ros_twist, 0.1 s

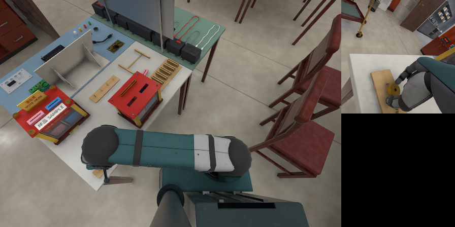R 67 573 823, 2 0 -100, 1 100 0, 18, tips 15 26 124, 16 74 125, 6 43 74. Base. Head 0 66. Camera -1 173 1717, 41 0 -91, 0 -100 0

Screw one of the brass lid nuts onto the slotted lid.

twist: {linear: {x: 0.000, y: 0.000, z: 0.000}, angular: {x: 0.00, y: 0.00, z: 0.00}}
gripper: {position: 0.014}
thumb: {thumb_x: 0.000, thumb_y: 0.020, thumb_z: 0.000}
index: {index_x: 0.000, index_y: 0.000, index_z: 0.000}
middle: {middle_x: 0.000, middle_y: 0.000, middle_z: 0.000}
cmd_vel: {linear: {x: 0.000, y: 0.000}, angular: {z: 0.00}}
head: {pan: 0.00, tilt: 0.00}
